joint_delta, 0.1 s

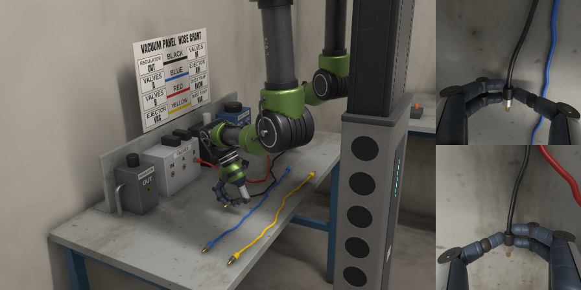R joints 36 -9 89 -23 -104 -45, 288 -408 826, 11 2 -99, 98 15 11, 10, tips 0 -14 128, 12 13 130, -12 14 131. L joints -28 -15 93 12 -109 21, 275 95 821, 12 -3 -99, -98 13 -12, 11, tips 0 14 128, 12 -14 130, -12 -14 130. Torso joints 788. Base. Camera -324 1058 1469, 51 -78 -37, -85 -53 -6

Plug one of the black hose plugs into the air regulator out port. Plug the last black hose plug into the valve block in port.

R440452581548539474490t500506497i500495498m500494497 L500448571445562432489t500497498i500503499m500503499 B500500500
